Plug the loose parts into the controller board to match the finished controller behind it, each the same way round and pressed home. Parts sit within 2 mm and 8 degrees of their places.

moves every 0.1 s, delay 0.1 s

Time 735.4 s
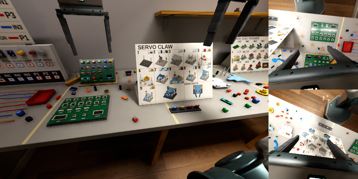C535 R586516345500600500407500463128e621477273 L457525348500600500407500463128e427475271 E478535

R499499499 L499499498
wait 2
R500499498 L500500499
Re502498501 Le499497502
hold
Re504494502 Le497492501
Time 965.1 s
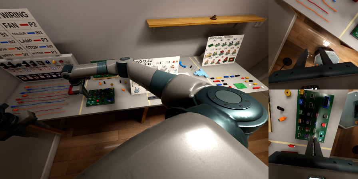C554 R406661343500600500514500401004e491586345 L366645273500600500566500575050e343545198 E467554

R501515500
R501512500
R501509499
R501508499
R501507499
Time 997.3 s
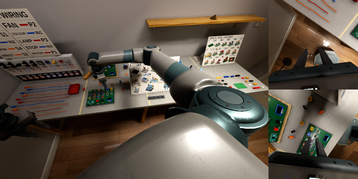C554 R449649360499600501547502412022e535578365 L366645273500600500566500575050e342545197 E467554

R587493496499487499500
R587494496499487499500
R584495496499487499500
R580496496499488499500
R574497496499489499500
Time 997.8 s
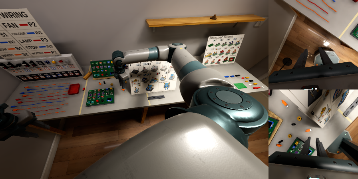C554 R484646358499600501563502423025e570575365 L366645273500600500566500575050e342545197 E467554

R569498496499490499500e564486485
R567499497499490499500e562484482
R568499497499490499503
R573499497500489499500
R579500496500488499500
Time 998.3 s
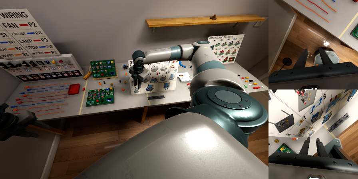C554 R514646357500600500575500433028e599568357 L366645273500600500566500575050e342545197 E467554

R583500496500487500500
R584500496499487500500
R584501496499487500500
R584501495500487499500
R584503495500487499500
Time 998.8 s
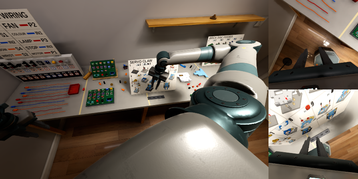C554 R549647356499600500586500449028e629557334 L366645273500600500566500575050e341545198 E467554

R584503496500487499500
R584504496500488500500
R584506496500488500500e533470442
R584507496500487500500
R583509496501486500500
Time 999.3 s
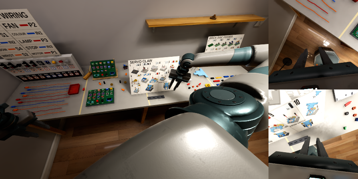C554 R586649355499600500594500466028e646542309 L365645273500600500566500575050e341545198 E467554

R583510496501486499500
R583512495501486499500e511481464
R580516496500485499500
R574519496500484500500
R557520497500485500500
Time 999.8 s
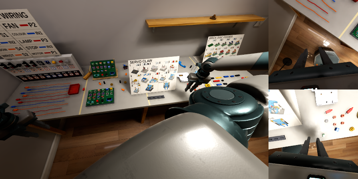C554 R620656353499600500599501487028e651535295 L365645273500600500566500575050e341545198 E467554

R538519498501487499500
R519513499501491499500
hold
hold
R500499498
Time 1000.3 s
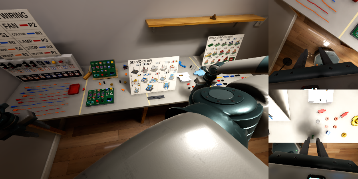C554 R630661353500600500600500500028e651535294 L365645273500600500566500575050e341545198 E467554

hold
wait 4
R499499499
R498499499
hold
hold
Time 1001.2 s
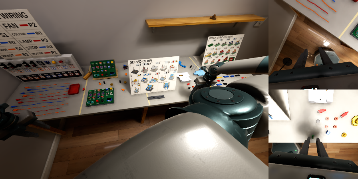C554 R630661353500600500600500500028e650535295 L365645273500600500566500575050e341545198 E467554

hold
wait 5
R499506499500499500500
R499513500500497500500
R499522500
R500525500500498500500e497514514
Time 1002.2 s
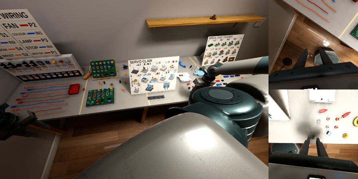C554 R630665353500600500600500502028e650536298 L365645273500600500566500575050e341545198 E467554

R500521499e497511512
R500514499e498508508
R500507498
hold
hold
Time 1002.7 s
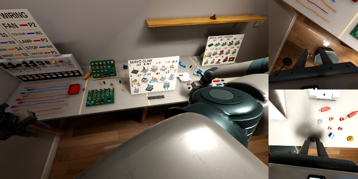C554 R630672353500600500600500503028e649540301 L365645273499600500566500575050e341545198 E467554

R500499499500500500472
hold
hold
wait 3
R500491499
R500483499
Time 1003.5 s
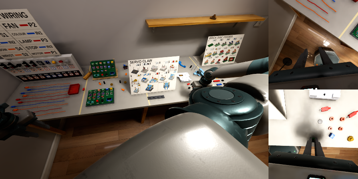C554 R630671353500600500600500503012e649539301 L365645273500600500566500575050e341545198 E467554

R497471499500502500500
R491462499500505500500
R475457500500510500500
R457457500500514500500e502493491
R439461502500516500500e499500503
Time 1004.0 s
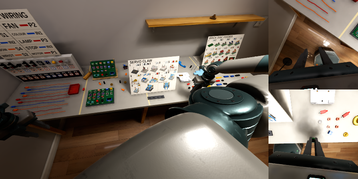C554 R623656354500600500600500493012e650534294 L365645273499600500566500575050e341545198 E467554

R430465502500516500500e497507512
R425470503500515501500e494511522
R422474502500514501500e491517531
R421477502499513501500e487522540
R420480502499513501500
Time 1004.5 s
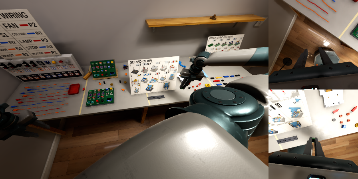C554 R591643355500600500596500471012e648539303 L365645273499600500566500575050e341545198 E467554

R421483503500513500500
R420485503500513500500
R419488503500513500500
R419490502500513501500
R419492502500514501500
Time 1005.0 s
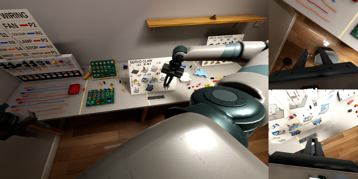C554 R556637356500600500588500453012e634552328 L366645273499600500566500575050e341545198 E467554

R419494502500514500500
R419496502500514500500e432530560
R418498502500513500500e426526556
R419499502501513501500e423522549
R418499502501513501500
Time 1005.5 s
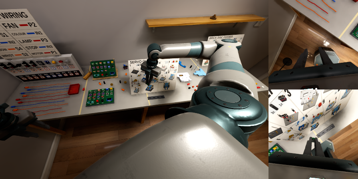C554 R521636358500600500577499436012e606564353 L366645273499600500566500575050e342545198 E467554

R419500502501513501500
R419501502500513500500
R419502503500513501500
R419504503501513501500
R420507503501513501500
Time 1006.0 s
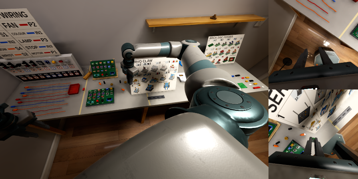C554 R486637359500600499563499422012e571572366 L366645273500600500566500575050e342545197 E467554

R420509502501513501500
R420512503501513501500e420509501
R421514503501513501500
R422516503501513501500
R422518503501514501500
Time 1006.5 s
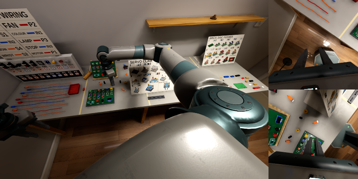C554 R452642360501600499546499411012e536577366 L366645273500600500566500575050e342545197 E467554

R423521504501514501500
R424524504501515501500
R429528504501515501500
R437529503502516502500
R455527503502514502500
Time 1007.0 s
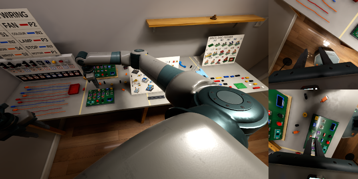C554 R419653362501600499525498403012e504581355 L366645273500600500566500575050e343545197 E467554

R473523503502512502500
R489514503
hold
R501501501
R502500500500500500500
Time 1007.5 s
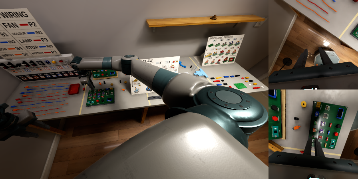C554 R412659362500600500515500401012e497584350 L366645273500600500566500575050e342545198 E467554

hold
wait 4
R502499500
R503499500
hold
hold
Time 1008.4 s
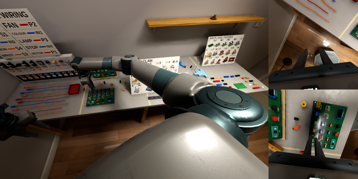C554 R412660363500600500515500401012e497584350 L366645273500600500566500575050e343545198 E467554

hold
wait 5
R502504500500501500500
R502510500
R502515500
R501516500
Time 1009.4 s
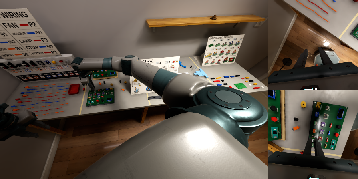C554 R412662363500600500514500401012e497586349 L366645273500600500566500575050e342545198 E467554

R501513499
R501509499
R501507499
R502507500
R502507500
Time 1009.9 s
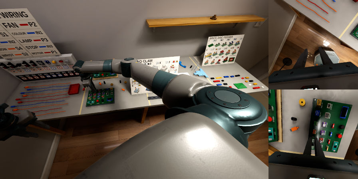C554 R412667363500600500514500401012e496588348 L366645273500600500566500575050e342545198 E467554

R502507500e496500497
R502508500
R502511500
hold
hold
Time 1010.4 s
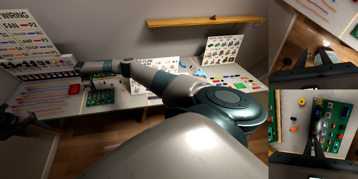C554 R412668363500600500514500401012e495588348 L366645273500600500566500575050e342545199 E467554

R502510500
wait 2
R502504500
R502498500
R502497500
hold
